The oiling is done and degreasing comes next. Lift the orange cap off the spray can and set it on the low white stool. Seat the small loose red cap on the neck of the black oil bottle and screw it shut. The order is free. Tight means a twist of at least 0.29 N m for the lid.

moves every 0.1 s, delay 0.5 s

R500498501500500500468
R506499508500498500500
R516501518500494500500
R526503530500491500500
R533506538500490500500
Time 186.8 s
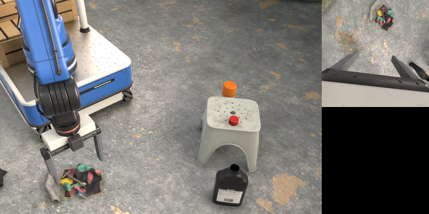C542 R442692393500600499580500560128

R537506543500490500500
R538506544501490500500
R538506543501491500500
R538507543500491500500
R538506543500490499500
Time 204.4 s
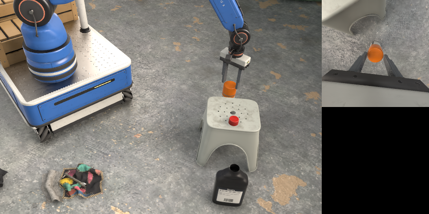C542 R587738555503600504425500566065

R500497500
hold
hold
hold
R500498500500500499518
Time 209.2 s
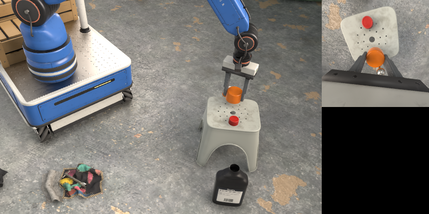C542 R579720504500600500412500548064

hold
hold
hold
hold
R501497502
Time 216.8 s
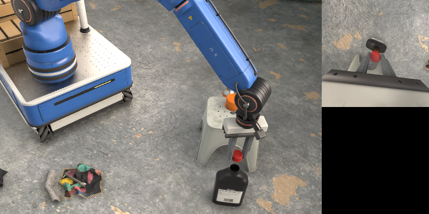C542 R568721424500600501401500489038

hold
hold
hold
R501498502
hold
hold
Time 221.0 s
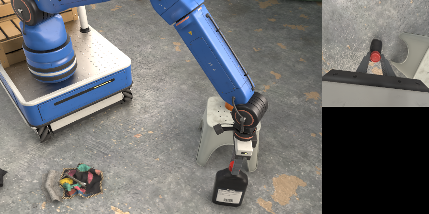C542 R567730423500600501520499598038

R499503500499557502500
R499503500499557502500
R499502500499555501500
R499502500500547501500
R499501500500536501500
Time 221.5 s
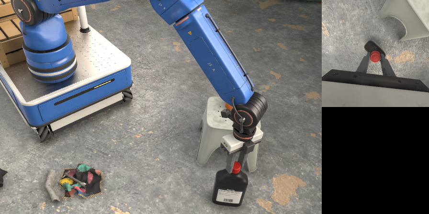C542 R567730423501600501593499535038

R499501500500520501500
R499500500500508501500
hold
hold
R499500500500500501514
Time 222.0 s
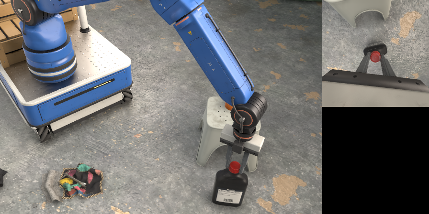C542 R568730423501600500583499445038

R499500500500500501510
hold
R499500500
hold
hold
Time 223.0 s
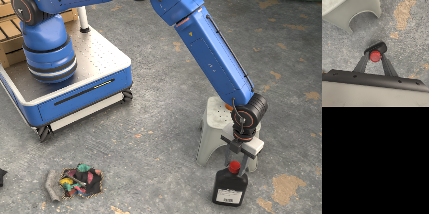C542 R567731423500600500572500430048

hold
hold
R500498500500500500478
hold
hold
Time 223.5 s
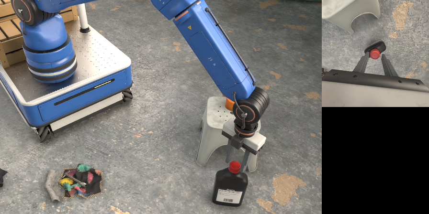C542 R567725422500600500572500430048

hold
hold
hold
hold
R500502501
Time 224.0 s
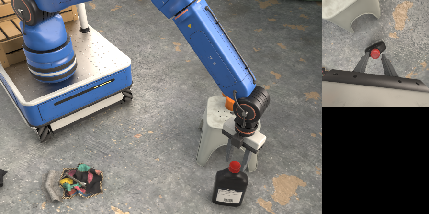C542 R567724422500600500572500430034

R499505501
R499507501500504500500
R498507501500509500500
R497510501500514500500
R497513502500517501500
R497515502500519501500
R496517502500520501500
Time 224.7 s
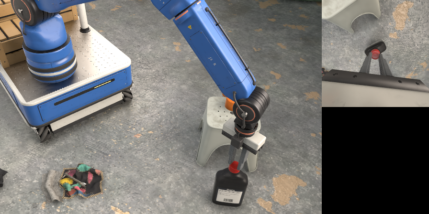C542 R567725422500600500572500430026

R496518502500520500500
R496518502500522501500
R496519502500535501500
R497519502500546501500
R497518502500535501500
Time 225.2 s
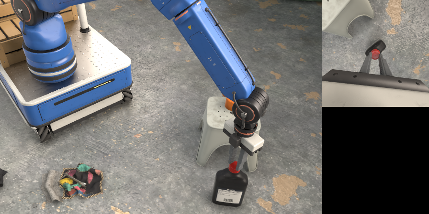C542 R567725423500600500553500415026

R497519502501516501500
hold
hold
R497513501500502501500
R497508500
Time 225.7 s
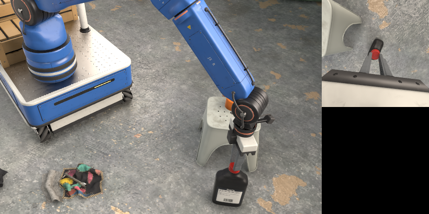C542 R567725423501600500497500400026

R498501499
R499491499500501500540
R499477499500501500540
R500463499500501500540
R500457500500501500540
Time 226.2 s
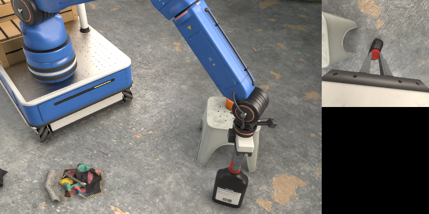C542 R567725423500600500492500400026

R500459500500500500540
R500466500500500500540
R500477500500500501540
R500488501500500501540
R500495500500500500540
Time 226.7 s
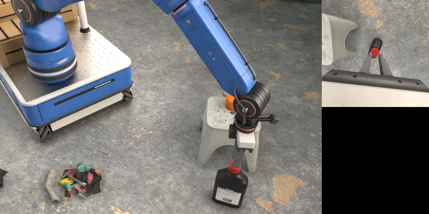C542 R567718422500600500490500400026

R499498500500500500538
hold
hold
hold
hold
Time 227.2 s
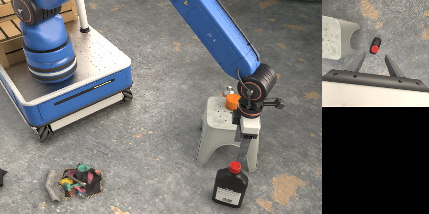C542 R567704422500600500490500400090

hold
hold
hold
hold
hold
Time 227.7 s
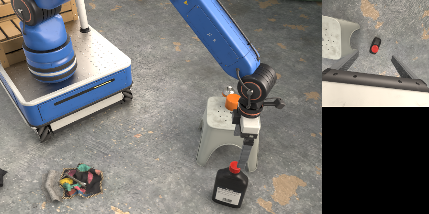C542 R567704422500600500490500400128

hold
hold
hold
hold
hold
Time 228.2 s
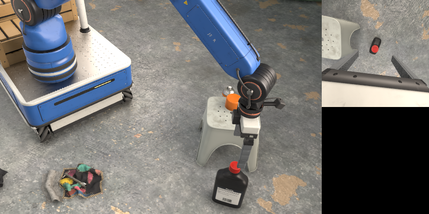C542 R567704422500600500490500400128

hold
hold
hold
hold
hold
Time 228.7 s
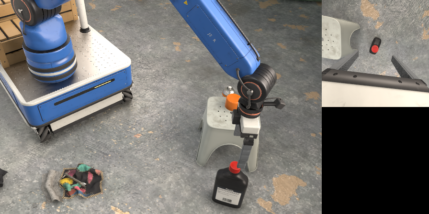C542 R567704422500600500490500400128

done
